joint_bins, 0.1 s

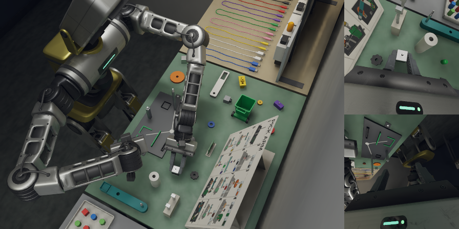R joints 107 66 -106 114 -39 88 -92, 290 -191 228, -51 49 -71, -70 -71 0, 73. L joints 94 3 -126 83 -64 11 -19, 447 -153 55, 11 -70 -71, -99 -16 0, 28. Torso joints 400. Base. Camera 739 -546 1231, -31 43 -85, 88 48 -7

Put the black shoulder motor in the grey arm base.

128 128 128 128 128 128 128 169 140 132 130 138 130 131 133 40 128 128 128 128
